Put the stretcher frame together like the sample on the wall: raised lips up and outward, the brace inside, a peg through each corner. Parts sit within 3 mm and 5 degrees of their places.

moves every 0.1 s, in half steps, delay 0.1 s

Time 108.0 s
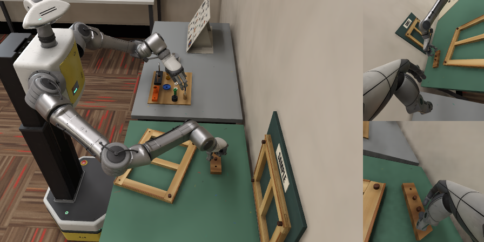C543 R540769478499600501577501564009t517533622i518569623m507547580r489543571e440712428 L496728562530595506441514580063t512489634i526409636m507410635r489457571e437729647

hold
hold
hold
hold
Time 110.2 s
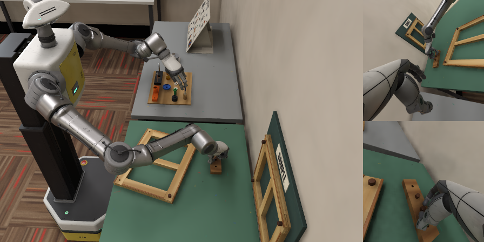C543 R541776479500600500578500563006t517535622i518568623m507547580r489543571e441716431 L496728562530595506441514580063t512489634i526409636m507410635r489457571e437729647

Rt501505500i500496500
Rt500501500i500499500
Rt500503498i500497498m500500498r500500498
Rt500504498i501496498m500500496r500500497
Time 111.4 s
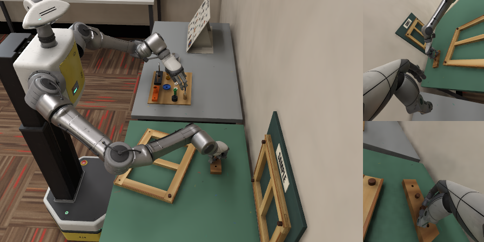C543 R541776479500600500578500563001t518539622i519564623m507547572r489544563e441716431 L496728562530595506441514580063t512489634i526409636m507410635r489457571e437729647

R497476499
R497474499
R498470501e505480497
R498468501
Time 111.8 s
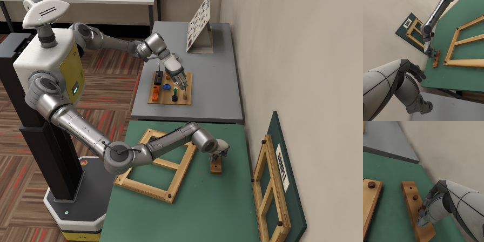C543 R541773479500600500578500563001t518539622i519565623m507548570r489545562e441714430 L496728562530595506441514580063t512489634i526409636m507410635r489457571e437729647

R497476499
hold
hold
hold
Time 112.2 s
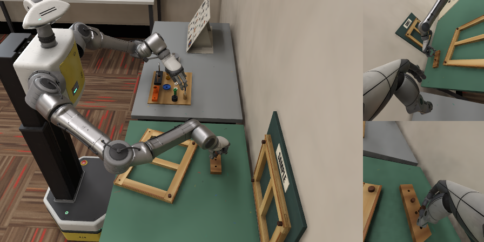C543 R541768479500600500578500563001t518539622i519565623m507548570r489545562e441711429 L496728562530595506441514580063t512489634i526409636m507410635r489457571e437729647

R476486496500496500500
R453474490500490500500
R423478480500482500500t500504499m500500499
R401490475500476500500
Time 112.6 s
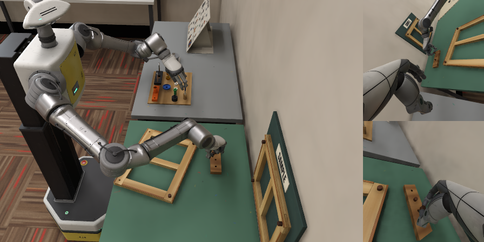C543 R535765478500600500575500567001t518539622i519565623m507548570r489545562e438710424 L496728562530595506441514580063t512489634i526409636m507410635r489457571e437729647

R386498470500474500500
R386498470501474502500
R385500471502474503500
R386500473501474502500
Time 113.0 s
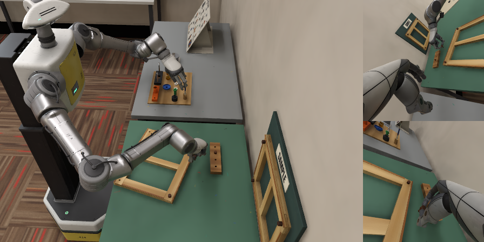C543 R513765472501600500562500579001t518539622i519565623m507548569r489545562e424709409 L496728562530595506441514580063t512489634i526409636m507410635r489457571e437729647

R385500471501474502500e430472445
R386498470501472502500
R386498470500472504500
R386500473500474504500
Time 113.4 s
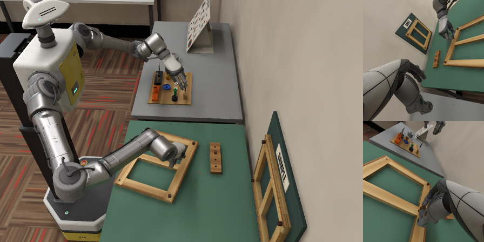C543 R487765465501600500544500590001t518539622i519565623m507548569r489545562e405702395 L496728562530595506441514580063t512489634i526409636m507410635r489457571e437729647

R386500473499474503500
R386500473501474502500
R385500471501474502500
R386498473502474503500
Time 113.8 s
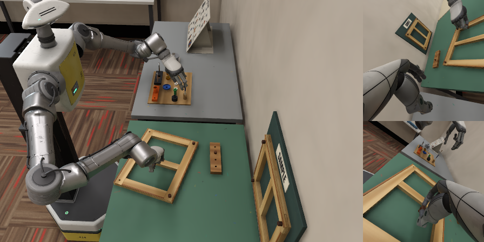C543 R465765459502600500527499596001t518539622i519564623m507548569r489545562e389693387 L496728562530595506441514580063t512489634i526409636m507410635r489457571e437729647

R386498473499472503500
R387500472499472503500
R388502474499474503500
R397506476500476504500
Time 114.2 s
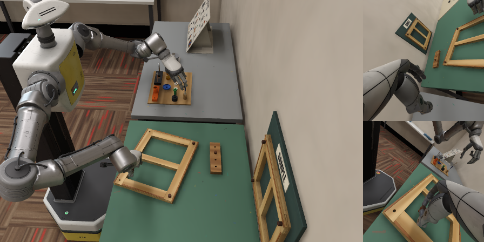C543 R445765453501600500510500599001t518539622i519564623m507548569r489545562e379683384 L496728562530595506441514580063t512489634i526409636m507410635r489457571e437729647

R425522483499484503500
R461534491501492502500e498502501
R487526499501496502500t499504499e507514500
R497508499t499504498e504510500
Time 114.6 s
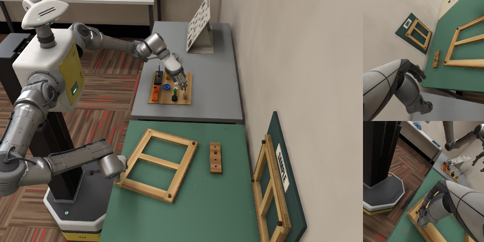C543 R432770450500600501501499600001t518539622i519564623m507548569r489545562e372675384 L496728562530595506441514580063t512489634i526409636m507410635r489457571e437730647

Rt499504498
Rt499504498
Rt499504499
Rt499504499
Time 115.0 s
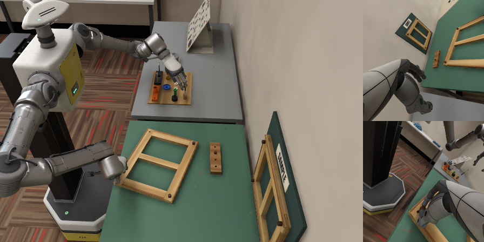C543 R432771450500600501500499600001t518539622i519564623m507548569r489545562e372676384 L496728562530595506441514580063t512489634i526409636m507410635r489457571e437730647

R499498503t499504499
Rt499504499
R498498504t499504499
Rt499505499
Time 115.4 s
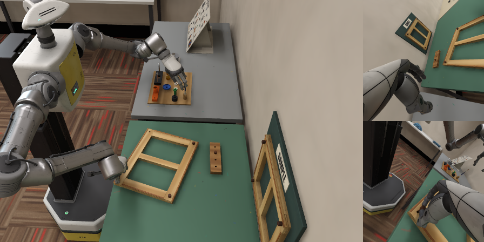C543 R432771450500600501500499600001t518539622i519564623m507548569r489545562e372676384 L496728562530595506441514580063t512489634i526409636m507410635r489457571e437730647

Rt499505499
Rt499505498
R499500503t499504498
R499506503t499504498
